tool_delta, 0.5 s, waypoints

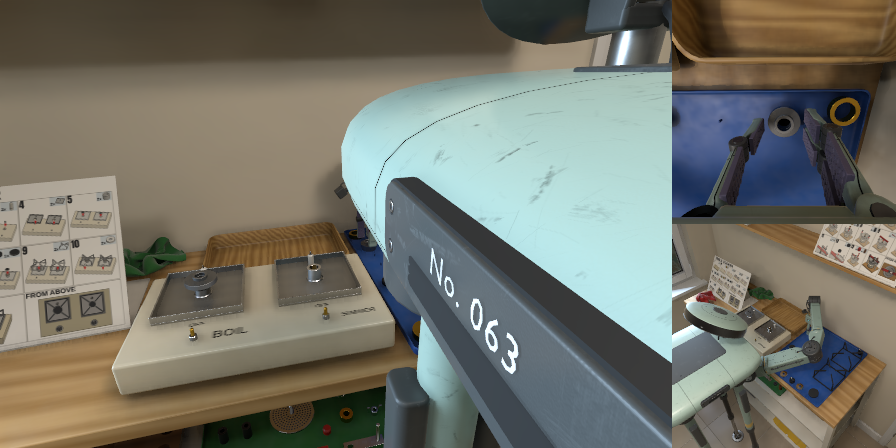R 70 400 866, 0 100 0, -20 0 98, 50. Base. Camera 443, -1 39 92, 100 4 0

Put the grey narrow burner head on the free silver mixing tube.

R500500515500500500500 B500500500
